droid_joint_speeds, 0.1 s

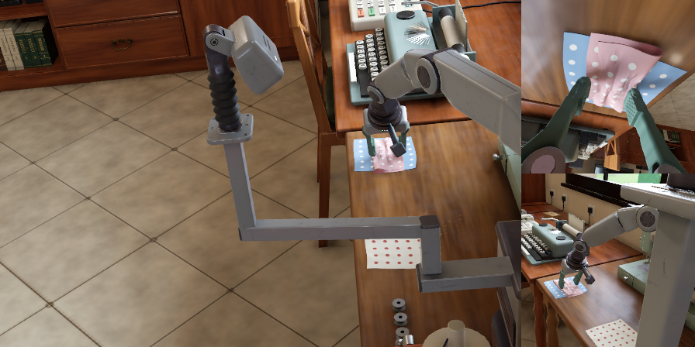R joints -25 86 41 -23 32 44, 602 232 29, 44 -2 -90, 3 100 0, 45. Camera -985 298 1035, 83 11 -55, 4 -99 -14

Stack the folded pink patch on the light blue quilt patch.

[0.05, -0.61, 0.54, 0.47, 0.28, -0.43, 0.50]
